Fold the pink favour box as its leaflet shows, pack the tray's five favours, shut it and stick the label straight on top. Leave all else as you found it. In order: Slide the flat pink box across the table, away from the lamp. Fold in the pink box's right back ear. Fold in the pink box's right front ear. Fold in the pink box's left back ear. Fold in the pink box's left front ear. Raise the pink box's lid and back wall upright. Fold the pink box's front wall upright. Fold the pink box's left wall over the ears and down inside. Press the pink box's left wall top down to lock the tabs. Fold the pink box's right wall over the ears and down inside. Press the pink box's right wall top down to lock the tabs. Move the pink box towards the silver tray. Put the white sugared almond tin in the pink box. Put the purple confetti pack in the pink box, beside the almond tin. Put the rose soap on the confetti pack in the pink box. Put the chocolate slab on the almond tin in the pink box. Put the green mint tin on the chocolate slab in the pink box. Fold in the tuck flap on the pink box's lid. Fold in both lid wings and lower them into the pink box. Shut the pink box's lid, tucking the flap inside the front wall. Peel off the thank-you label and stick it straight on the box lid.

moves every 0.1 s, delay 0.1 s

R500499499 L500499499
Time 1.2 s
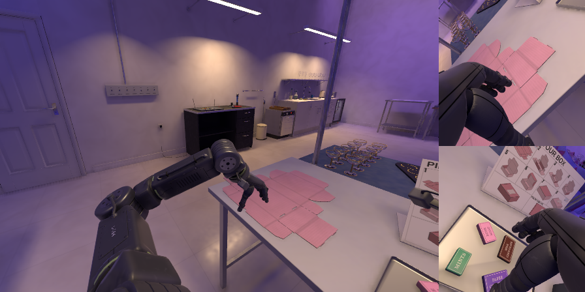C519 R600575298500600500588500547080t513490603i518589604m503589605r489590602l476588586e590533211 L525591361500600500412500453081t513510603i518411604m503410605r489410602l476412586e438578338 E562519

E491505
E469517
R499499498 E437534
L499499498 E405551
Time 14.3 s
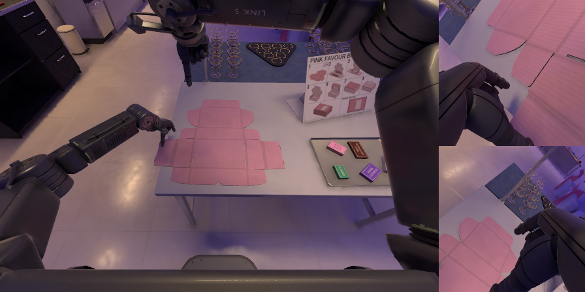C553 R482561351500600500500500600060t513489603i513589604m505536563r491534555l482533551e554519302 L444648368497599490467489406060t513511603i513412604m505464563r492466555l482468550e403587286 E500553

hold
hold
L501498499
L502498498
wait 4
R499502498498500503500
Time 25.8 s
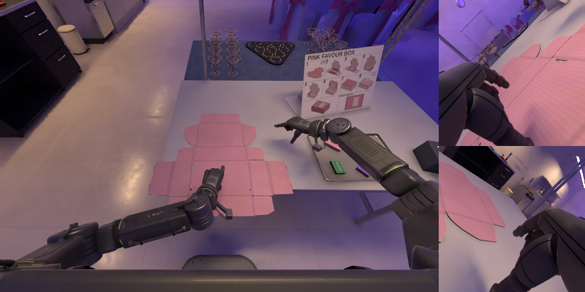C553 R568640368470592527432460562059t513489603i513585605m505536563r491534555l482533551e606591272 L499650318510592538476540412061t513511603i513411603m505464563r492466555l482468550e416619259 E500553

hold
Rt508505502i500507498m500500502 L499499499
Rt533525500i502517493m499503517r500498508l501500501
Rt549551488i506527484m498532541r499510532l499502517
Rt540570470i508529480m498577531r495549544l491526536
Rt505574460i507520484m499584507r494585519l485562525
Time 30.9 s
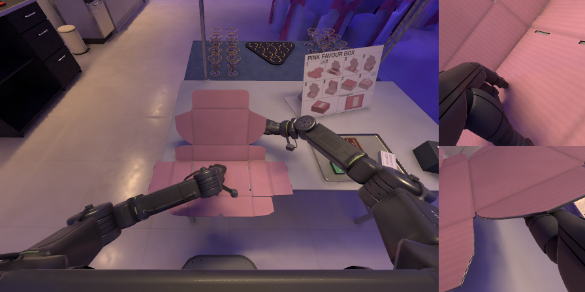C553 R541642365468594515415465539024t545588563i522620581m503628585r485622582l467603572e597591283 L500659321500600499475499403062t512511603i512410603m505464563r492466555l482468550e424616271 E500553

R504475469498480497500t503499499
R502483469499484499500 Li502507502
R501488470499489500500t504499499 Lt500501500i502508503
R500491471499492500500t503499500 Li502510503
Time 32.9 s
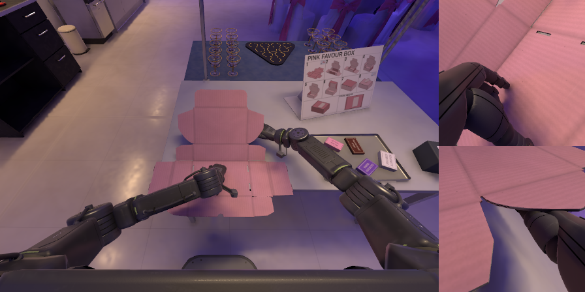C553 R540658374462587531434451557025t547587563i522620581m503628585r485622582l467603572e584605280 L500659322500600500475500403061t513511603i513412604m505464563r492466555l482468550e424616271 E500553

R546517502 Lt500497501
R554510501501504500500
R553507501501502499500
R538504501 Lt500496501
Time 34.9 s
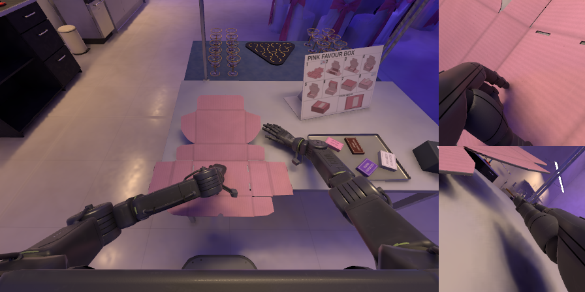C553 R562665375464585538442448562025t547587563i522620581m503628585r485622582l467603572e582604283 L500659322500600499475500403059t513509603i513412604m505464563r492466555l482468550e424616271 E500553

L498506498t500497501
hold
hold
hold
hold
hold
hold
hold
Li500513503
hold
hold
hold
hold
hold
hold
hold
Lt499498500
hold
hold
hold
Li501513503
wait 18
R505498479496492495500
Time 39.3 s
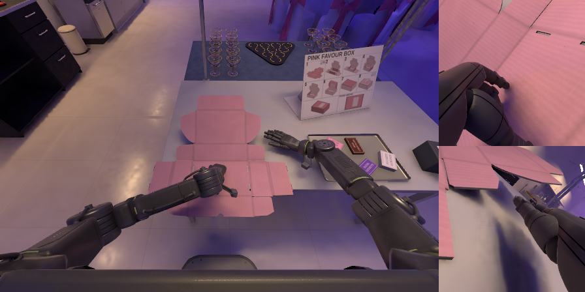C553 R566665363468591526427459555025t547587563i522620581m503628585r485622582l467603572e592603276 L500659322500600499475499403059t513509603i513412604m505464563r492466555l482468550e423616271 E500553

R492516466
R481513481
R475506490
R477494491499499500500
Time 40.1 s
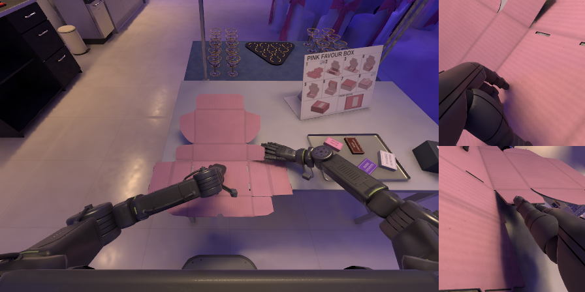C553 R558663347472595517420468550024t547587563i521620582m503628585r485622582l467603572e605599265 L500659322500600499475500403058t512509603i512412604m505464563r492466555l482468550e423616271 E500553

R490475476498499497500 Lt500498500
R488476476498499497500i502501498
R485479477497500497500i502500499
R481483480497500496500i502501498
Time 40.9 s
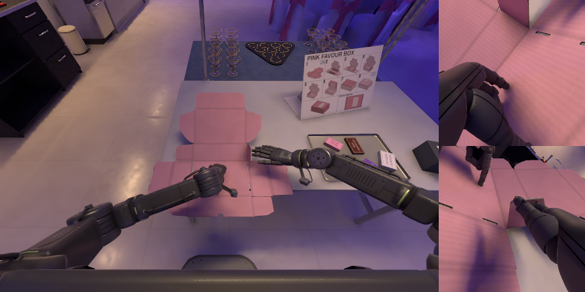C553 R547653335482598511417479552025t547587563i523621581m503628585r485622582l467603572e614588263 L500659322500600500475500403058t513509603i512412604m505464563r492466555l482468550e423616271 E500553

R469503505496500494500 Li502512503
R472508508496500493500i499500501m501499501
R476511509496500494500
R481513509497500495500
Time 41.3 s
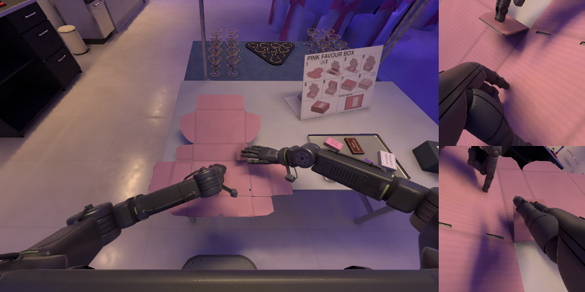C553 R538655336489599506416487552025t547587563i523621581m503628586r485622582l467603572e609590270 L500659322500600500475500403058t513509603i513412604m505464563r492466555l482468550e423616271 E500553

R486513508498500496500
R490513508498500496500m502500501
R492512508
R495508506499500498500
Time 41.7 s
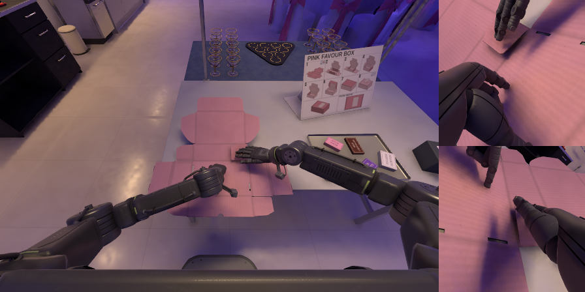C553 R535659339492600504415492553025t547587563i523621581m504628586r485622582l467603572e605592274 L500659322500600500475500403058t513509603i513412604m505464563r492466555l482468550e423616271 E500553

R498504502m500501500
R501497498501500500500
R504491494501500501500
R507487492502500502500m500501499
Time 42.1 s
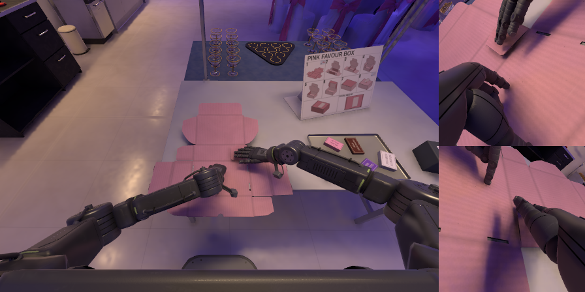C553 R535659339493600504415492553025t547587563i523621581m504629586r485622582l467603572e604593274 L500659322500600500475500403058t513509603i513412604m505464563r492466555l482468550e424616271 E500553

R510486490502499503500
R512487490503499504500
R514488490503500505500m500499501
R517489491503500505500m500499500
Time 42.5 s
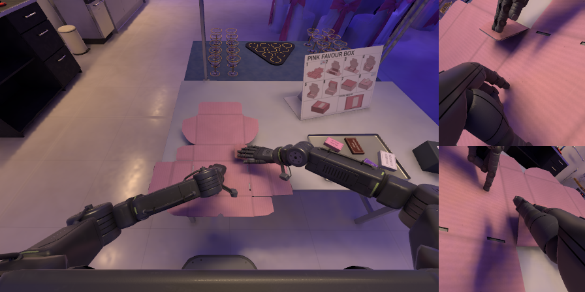C553 R538655337489599507415488552026t547587563i523621581m504630584r485622582l467603572e608590271 L500659322500600500475500403058t513509603i513412604m505464563r492466555l482468550e423616271 E500553

R520489492502500505500m500500499
R523489493502500505500m500499500
R526487492502500504500m500500501
R530484491502500504500
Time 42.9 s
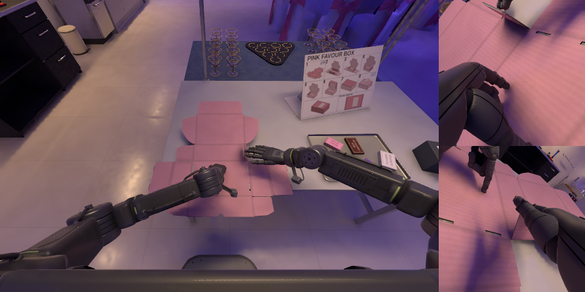C553 R546651334483598510417480552025t547587563i523621581m504629585r485622582l467603572e614586264 L500659322500600500475500403058t513509603i513412604m505464563r492466555l482468550e423616271 E500553

R535480489502500503500
R540477488m499500500
R542476488501500502500m500499500 Lt500498500
R531482491
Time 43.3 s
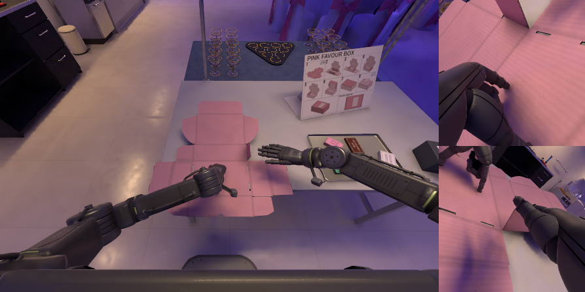C553 R558644330480597512417477551025t547587563i523621581m504629586r485622582l467603572e621579256 L500659322500600500475500403058t513509602i513412604m505464563r492466555l482468550e423616271 E500553

R517490495
R506496498m500499500
R501499499500500500500m500499500
Rm500503496
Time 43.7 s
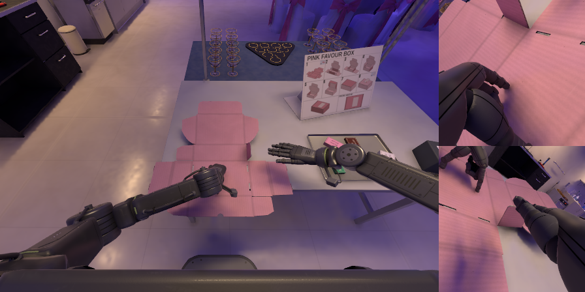C553 R563642329479597512418476551023t547587563i523621581m504624591r485622582l467603572e622577253 L500659322500600500475500403058t513509602i513412604m505464563r492466555l482468550e423616271 E500553

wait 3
R499499500
Rm500499500
Rm500503496
Lt501498500
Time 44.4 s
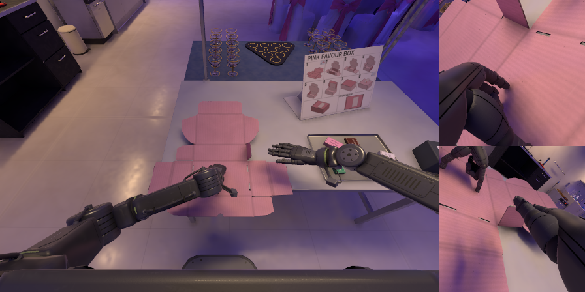C553 R562642329479597512417476551023t547587563i523621581m504624591r485622582l467603572e623577253 L500659322500600500475500403058t513509602i513412604m505464563r492466555l482468550e423616271 E500553

hold
Rm500503496
hold
Rm500499500
Rm500503497
hold
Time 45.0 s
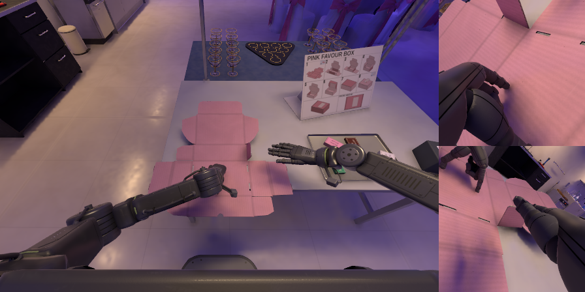C553 R562641329479597512417476551023t547587563i523621581m504625591r485622582l467603572e623577253 L500659322500600500475500403058t513508602i513412604m505464563r492466555l482468550e423616271 E500553

hold
Rm500500499
Rm500500499
hold
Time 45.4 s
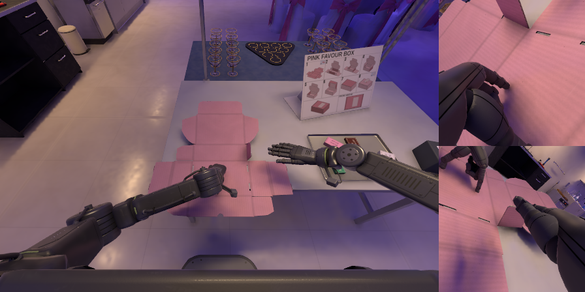C553 R562641329479597512417476551024t547587563i523621581m504628587r485622582l467603572e623577253 L500659322500600500475500403058t513508602i513412604m505464563r492466555l482468550e423616271 E500553

Rm500499500
Rm500503496
hold
Lt501498501
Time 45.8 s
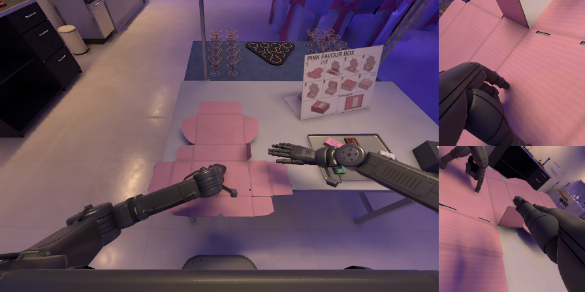C553 R562641329479597512417476551023t547587563i523621581m504625590r485622582l467603572e623577253 L500659322500600500475500403058t513508602i513412604m505464563r492466555l482468550e423616271 E500553

hold
hold
Li501512503
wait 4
Re498509496 Lt502499500
Re496517492
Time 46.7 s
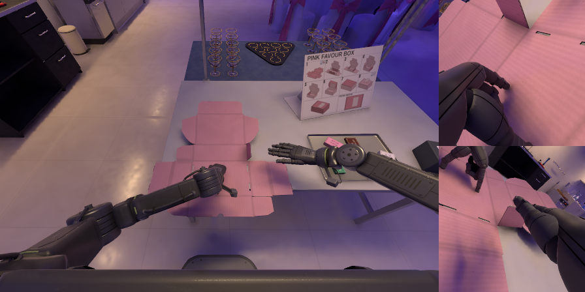C553 R562641329479597512417476551024t547587563i523621581m504626589r485622582l467603572e622577253 L500659322500600500475500403058t513508603i513412604m505464563r492466555l482468550e423616271 E500553

Re494524489
Re492528487
Re489532486
Re485536485
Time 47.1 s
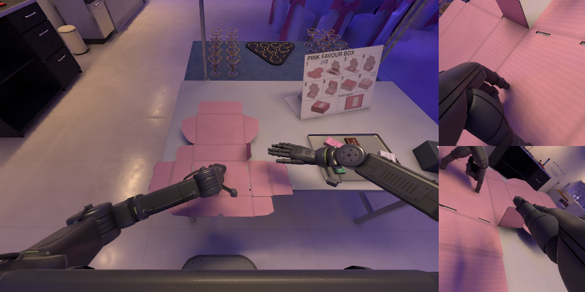C553 R562641329479597512417476551024t547587563i523621581m504626589r485622582l467603572e620585249 L500658322500600500475500403058t513508602i513412604m505464563r492466555l482468550e423616271 E500553

Re480539485
Re475543485
Rm500499500e470545487
R505503490m500503496e473539480
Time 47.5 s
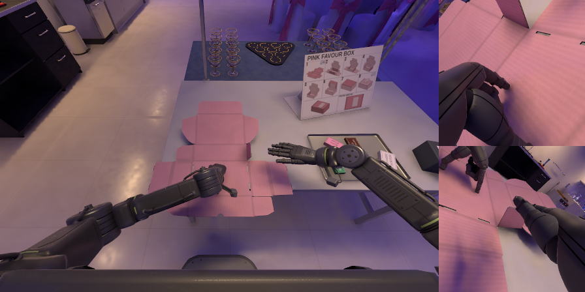C553 R562641329479597512417475551024t547587563i523621581m504626589r485622582l467603572e613599244 L500659322500600500475500403058t513508602i513413604m505464563r492466555l482468550e423616271 E500553

R516508468501500501500e488520460
R526511446502500502500e501501440
R530511432503500503500e505488428
R527512428503500504500
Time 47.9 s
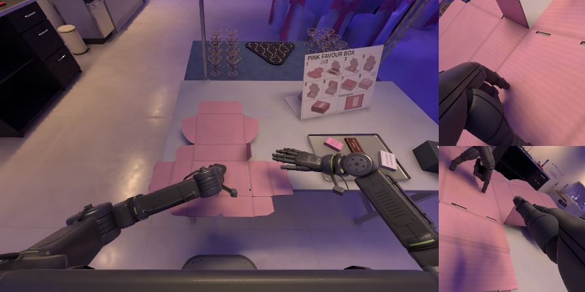C553 R568644318477596514418473551024t547587563i523621581m504626589r485622582l467603572e610603227 L500658322501600500475500403058t514508602i513413604m505464563r492466555l482468550e423616271 E500553

R520518428502500504500m500499500
R511527430502499504500m500502497
R502537432502499503500m500503496
R496543435502499503500 Lt503499500
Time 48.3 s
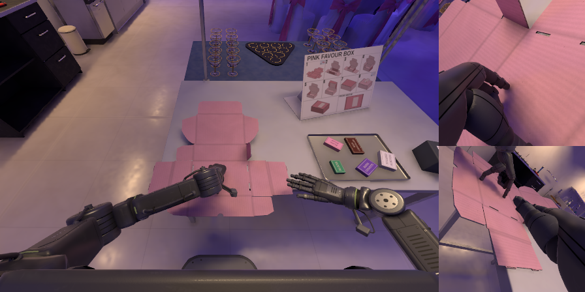C553 R575650295472595517420468550023t547587563i523621581m504625591r485622582l467603572e605601205 L500659322500600500475500403058t513508602i513413604m505464563r492466555l482468550e423616271 E500553

R492546439502500503500
R487547448501500503500
R482550466501500502500
R476548486m500499500
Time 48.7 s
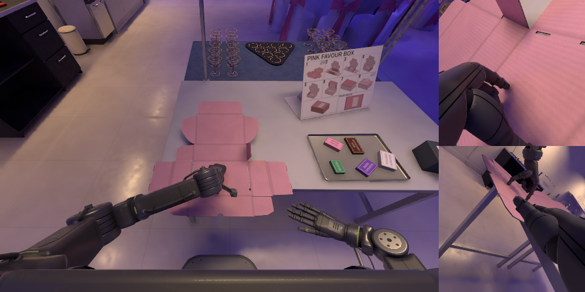C553 R572666276469593520421463549024t547587563i523621581m504626589r485622582l467603572e594603193 L500659322500600500475500403058t514508602i513412604m505464563r492466555l482468550e423616271 E500553

R472537506m500503496
R469524518
R468512526
R471500527
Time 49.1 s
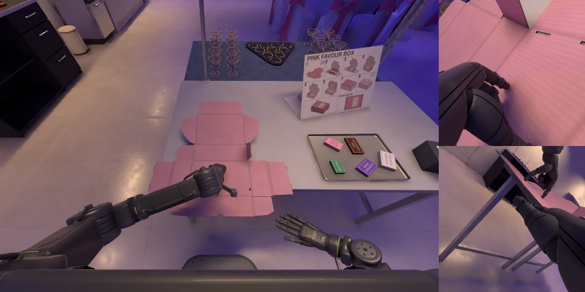C553 R565677277469593520421463549023t547587563i523621581m504626590r485622582l467603572e589609196 L500659322500600500475500403058t514508602i513412604m505464563r492466555l482468550e423616271 E500553

R481486521
R490475512499500499500m500499500
R496468506498500498500m500502497
R495466504498500497500m500503496
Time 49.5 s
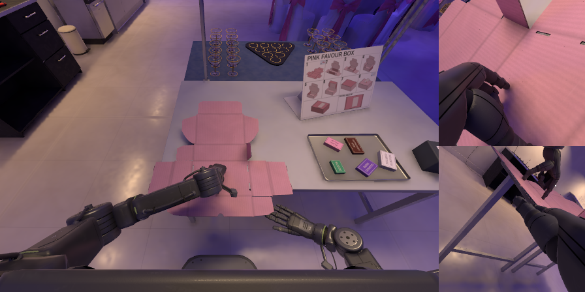C553 R557673284470593519421464549023t547587563i523621581m504625591r485622582l467603572e591610199 L500659322500600500475500403058t514508602i513412604m505464563r492466555l482468550e423616271 E500553

R490466503498500496500i499497503
R484468503497500495500i499501498e516488500
R479471503497500495500
R474476502497500495500
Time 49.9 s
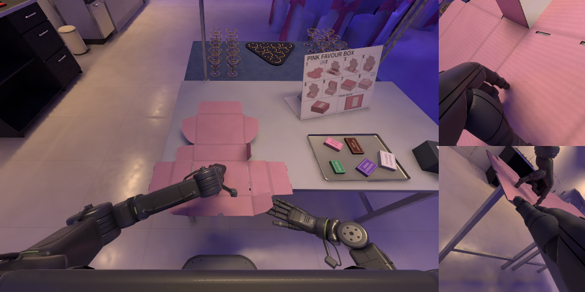C553 R554663285475595516419470550022t547587563i522617585m504626589r485622582l467603572e596606199 L500659322500600500475500403058t514508602i513412604m505464563r492466555l482468550e423616271 E500553

R469482501496500495500i500503496
R467489499496500494500i501503496m500499500
R465497498495500492500m500503496
R467503498495500491500i501501499
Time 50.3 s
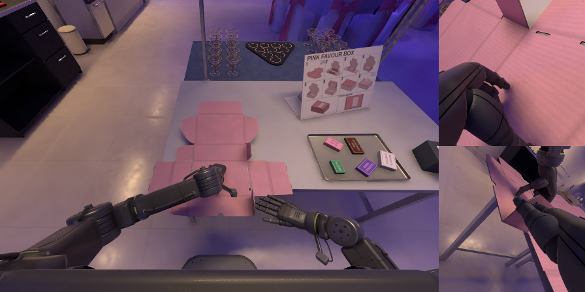C553 R545657285481598511417478551022t547587563i521620581m504625591r485622582l467603572e594609201 L500659322500600500475500403058t514508602i513413604m505464563r492466555l482468550e423616271 E500553

R472508499495500491500i502501499
R479511499495500492500i501500500
R484513499496500494500i500500501m501503495 Lt501499501
R489512499497499496500m501503495
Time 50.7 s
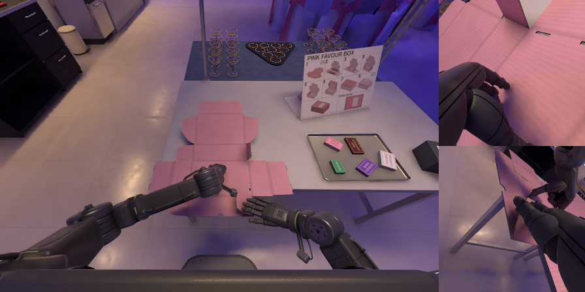C553 R537660284490599506416488552024t547587563i523621580m503626589r485622582l467603572e589613203 L500659322500600500475500403058t514508602i513413604m505464563r492466555l482468550e423616271 E500553

R494508499498499497500m501503495
R499502500500500499500m501503495
R505493500501500502500m501503495
R510487500503500504500m501502495 Lt501499500
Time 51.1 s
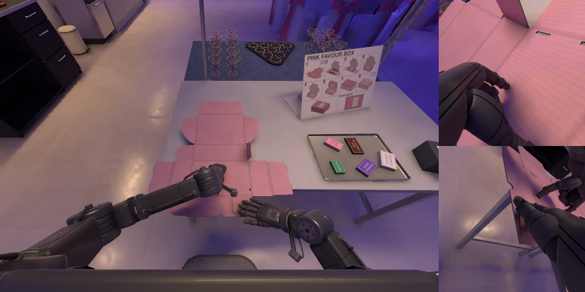C553 R535662284494600504415492552025t547587563i523621581m504628587r485622582l467603572e587615204 L500658322500600500475500403057t514508603i513413604m505464563r492466555l482468550e424616271 E500553

R514485500503500506500m500502495e514488493
R517486499504500506500m500500498
R520488500504500507500m500500497
R524489501504500507500m500499502
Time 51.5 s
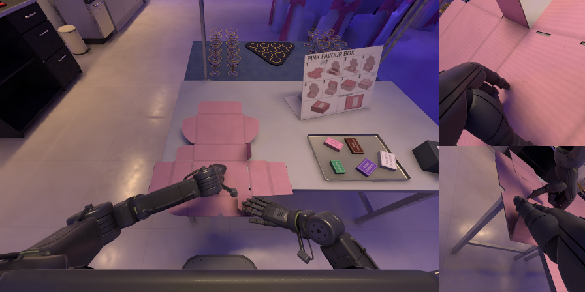C553 R539658284487599508416485552025t547587563i523621581m504630583r485622582l467603572e593610202 L500658322500600500475500403057t514508603i513413604m505464563r492466555l482468550e424616271 E500553

R527490502504500507500
R530488502504499505500m499499503
R532482501m499498503
R535475501501498501500m500499501e521477497
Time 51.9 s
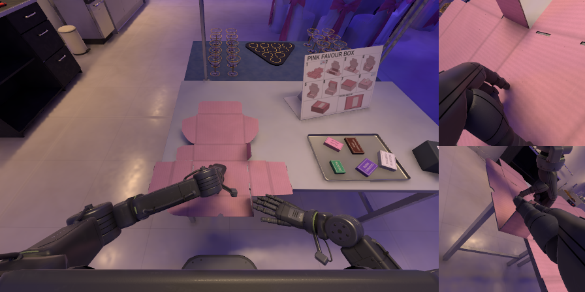C553 R548654285480597512417476551025t547587563i522621581m504629585r485622582l467603572e600603200 L500658322500600500475500403057t514508603i513413604m505464563r492466555l482468550e423616271 E500553

R537469501500498500500m500501500e520476498
R534470501500497500500m500501500
R523479501
R511489501
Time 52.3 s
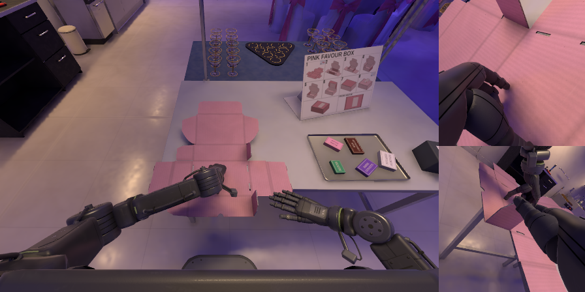C553 R560645285479597512416475548025t547587563i522621581m504629585r485622582l467603572e606597200 L500659322500600500475500403057t514508603i513413604m505464563r492466555l482468550e423616271 E500553

hold
hold
hold
hold
hold
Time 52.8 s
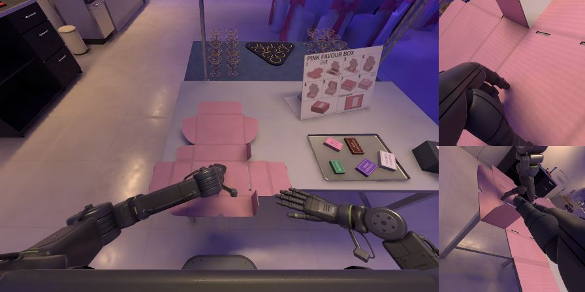C553 R562643285479597512416476548025t547587563i522621581m504629586r485622582l467603572e606596200 L500659322500600500475500403057t514508603i513413604m505464563r492466555l482468550e423616271 E500553

R499500500
R499501500
hold
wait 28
R491490519498495496500 L499491497
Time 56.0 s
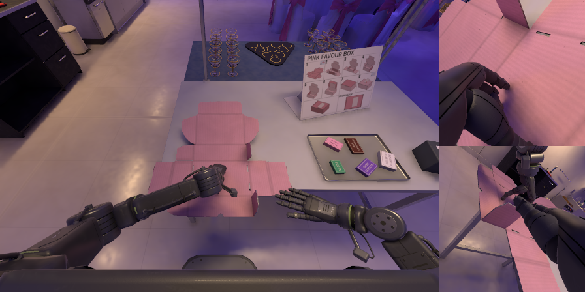C553 R562643285479597512416476548025t547587563i522621581m504629586r485622582l467603572e606596200 L500659322500600500475500403057t514508603i513413604m505464563r492466555l482468550e423616271 E500553

R482480536497491493500 L500475497e496490515
R478474548496488491500 L501462499499501500500t499501501e487461545
R478474549496488491500 L500458501t498503501i500494499e483438563
R478476549496488490500 L491460502500502500500i499489497e478428560
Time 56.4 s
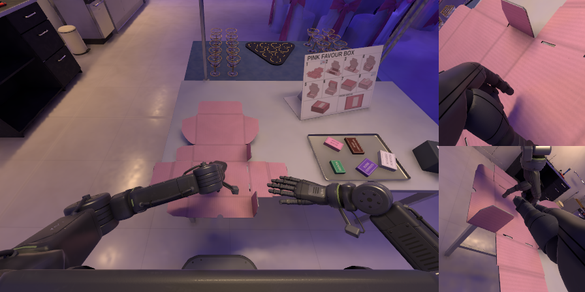C553 R556638296485599507410483540025t547587563i522621581m504629586r485622582l467603572e612597214 L501651321500600499474499403052t514508603i514424607m505464563r492466555l482468550e422613276 E500553

R474478549497487490500e498505587 L477464504501505499500i499489497e468437537
R466485546497487490500e490503588 L461470508502510498500e453449509
R455496540498487490500e481501583 L446479513504516496500e438461483
R447507532498488490500e475501575 L434486518506520495500e430465465
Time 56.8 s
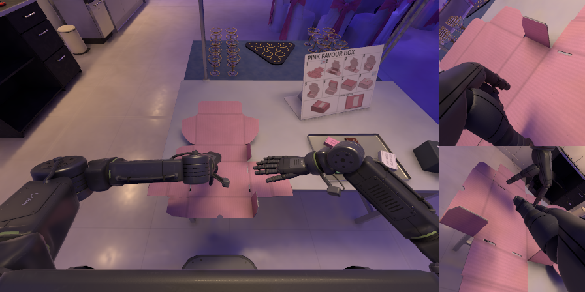C553 R547632311495600501404495527025t547587563i522621581m504629586r485622582l467603572e613599242 L493639323502600501467502405059t513510603i513413605m505464563r492466555l482468550e412592290 E500553

R442516523499489491500e471500566 L428492522508523494500e432463457
R442521516500490492500e469500558 L426493524508524493500
R445524512500491493500e466502549 L426492524508524493500
R454524509500493495500e468503538 L431492522508522493500
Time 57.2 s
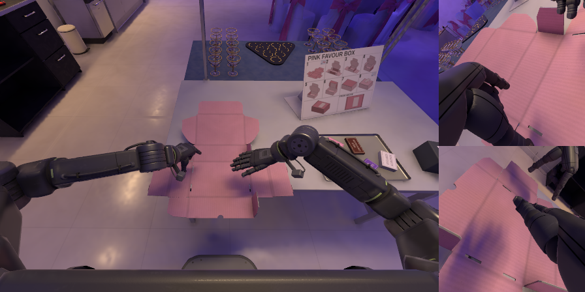C553 R528638320507600498401507513025t547587563i522621581m504629586r485622582l467603572e602599269 L469637331510599508442512420060t513510603i513412604m505464563r492466555l482468550e387576275 E500553

R468522506500495497500e477501526 L443492518508517494500
R481520503e485502514 L455494514507513495500
R489519502 L463496511505510496500e492474495
R492519501501499500500 L465498511505509497500e494490492
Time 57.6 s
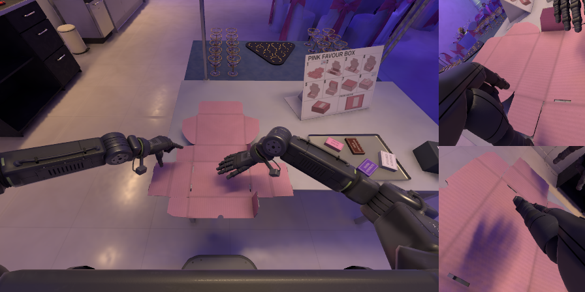C553 R520646322510599498401510509025t547587563i522621581m504629586r485622582l467603572e596600276 L452635337518598512429522433060t513510603i513412604m505464563r492466555l482468550e380565269 E500553

R495520501 L460498513505511497500
R497522500 L454496515506514496500
R499524500 L453494515506515495500
R500525499 L467494510505511495500
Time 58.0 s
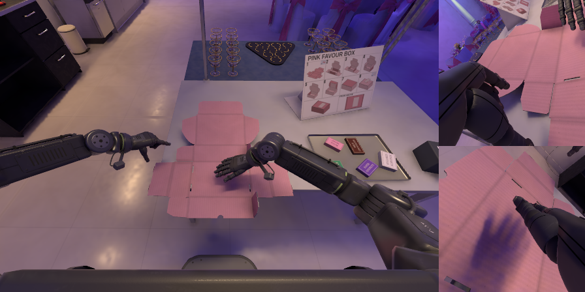C553 R518653322510599499401510508025t547587563i522621581m504629586r485622582l467603572e593603275 L438635342523596514421527444060t513510603i513412604m505464563r492466555l482468550e378569264 E500553

R501526500 L483495505
R501523499
R501519499 L500499500501501500500
R501516498
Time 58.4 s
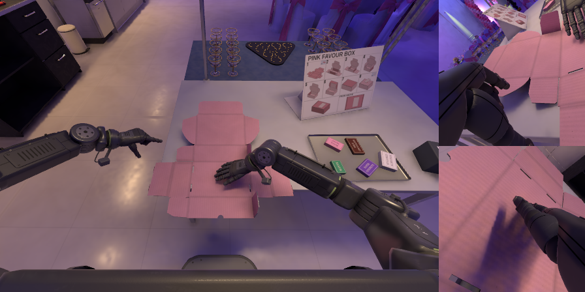C553 R518661322510599499401510508025t547587563i522621581m504629585r485622582l467603572e591605274 L433634343527595516420531449060t513510603i513412604m505464563r492466555l482468550e378571262 E500553

R501514499m500501499
R502512498m500499501
Ri500501499
Rm500496506r500498502
